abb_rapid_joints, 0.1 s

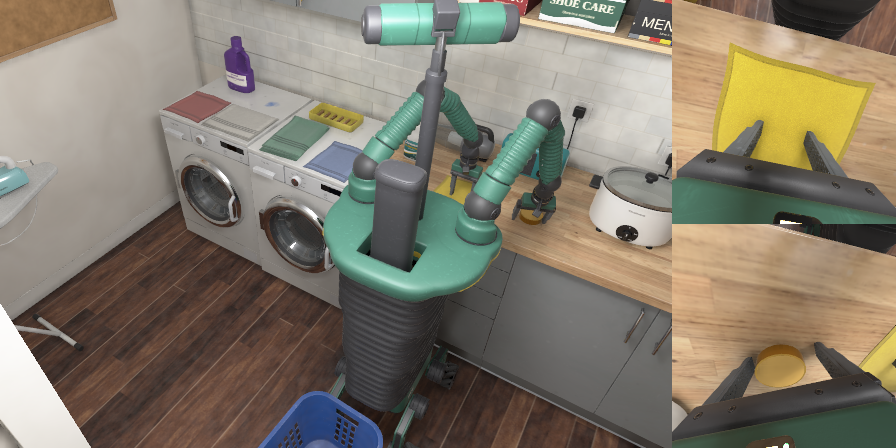R joints 23 29 -5 132 81 18 -125, 433 -310 929, 35 13 -93, -34 94 0, 101. L joints -25 42 8 102 -9 37 36, 442 -39 923, 0 0 -100, 4 100 0, 70. Torso joints 701. Base. Camera -1247 -437 2205, 65 38 -66, 51 -86 1
T_ROB_R: MoveAbsJ [23.2,29.3,-4.6,132.2,81.2,18.4,-125.1], vmax, fine, tool0;
T_ROB_R: g_MoveTo 101.0;
T_ROB_L: MoveAbsJ [-25.3,41.6,8.2,101.6,-9.1,37.3,36.5], vmax, fine, tool0;
T_ROB_L: g_MoveTo 69.9;
Set_torso [700.5];
Set_base [0.0,0.0,0.0];

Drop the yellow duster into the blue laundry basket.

T_ROB_R: MoveAbsJ [23.2,29.8,-4.3,131.8,81.6,18.2,-125.3], vmax, fine, tool0;
T_ROB_R: g_MoveTo 88.0;
T_ROB_L: MoveAbsJ [-25.3,42.1,8.1,101.5,-9.1,36.9,36.5], vmax, fine, tool0;
T_ROB_L: g_MoveTo 59.9;
